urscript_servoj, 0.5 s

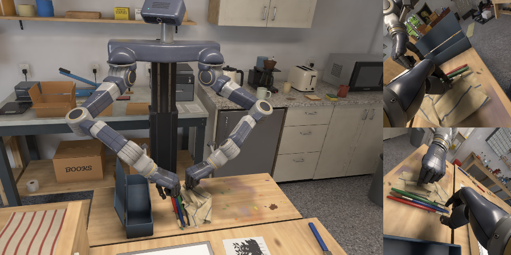R joints 32 66 -85 68 101 -57 -56, 543 -50 98, 0 10 -99, 18 98 10, 16, tips 15 25 125, 15 68 126, 7 43 74, -10 40 66, -21 39 60. L joints 49 61 -105 85 109 -41 -63, 445 47 49, 0 -24 -97, -17 96 -24, 0, tips 15 -39 126, 16 -52 126, 6 -45 63, -10 -43 56, -22 -41 51. Torso joints 671. Base. Camera 1336 -169 777, -87 21 -44, 21 98 5
servoj([0.5657, 1.1492, -1.4892, 1.1812, 1.7601, -0.9974, -0.9732]) # right
rq_move(213) # right
set_thumb([0.015, 0.025, 0.125]) # right
set_index([0.015, 0.068, 0.126]) # right
set_middle([0.007, 0.043, 0.074]) # right
set_ring([-0.010, 0.040, 0.066]) # right
set_little([-0.021, 0.039, 0.060]) # right
servoj([0.8493, 1.0712, -1.8381, 1.4794, 1.9051, -0.7111, -1.1073]) # left
rq_move(255) # left
set_thumb([0.015, -0.039, 0.126]) # left
set_index([0.016, -0.052, 0.126]) # left
set_middle([0.006, -0.045, 0.063]) # left
set_ring([-0.010, -0.043, 0.056]) # left
set_little([-0.022, -0.041, 0.051]) # left
set_torso([0.671])
set_base([0.000, 0.000, 0.0000])

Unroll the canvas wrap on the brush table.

servoj([0.5666, 1.1497, -1.4884, 1.1811, 1.7607, -0.9987, -0.9740]) # right
set_index([0.015, 0.068, 0.125]) # right
servoj([1.0134, 1.1117, -1.8526, 1.6086, 1.9207, -0.7408, -1.0779]) # left
set_thumb([0.016, -0.056, 0.120]) # left
set_index([0.019, -0.037, 0.121]) # left
set_ring([-0.010, -0.044, 0.055]) # left
set_little([-0.021, -0.041, 0.051]) # left
set_base([0.000, 0.000, 0.0003])
